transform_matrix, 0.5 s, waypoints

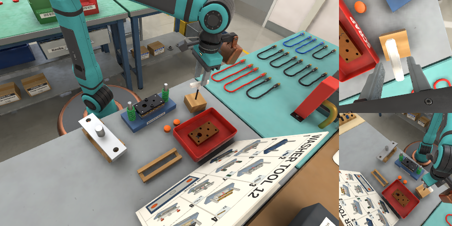R 526 326 151, 0 -1 -100, -99 17 0, 38. Camera 892 -63 575, -51 37 -77, 52 85 6
matrix: -0.170 -0.985 0.000 0.526 -0.985 0.170 -0.006 0.326 0.006 -0.002 -1.000 0.151; gripper: 0.038

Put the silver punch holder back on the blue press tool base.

matrix: -0.505 -0.863 0.004 0.523 -0.863 0.505 -0.003 0.267 0.001 -0.005 -1.000 0.170
